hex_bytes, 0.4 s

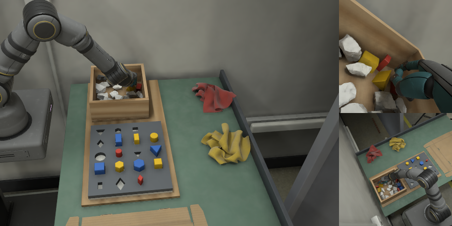R -115 846 1059, 1 99 15, 41 -14 90, 0, tips 28 66 79, 25 93 102, 5 34 53. Base. Camera 897, 3 67 74, 100 -5 0

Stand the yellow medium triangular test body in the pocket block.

8AA84D7328ED8BC83BFFF800800800800800800800800800800800800
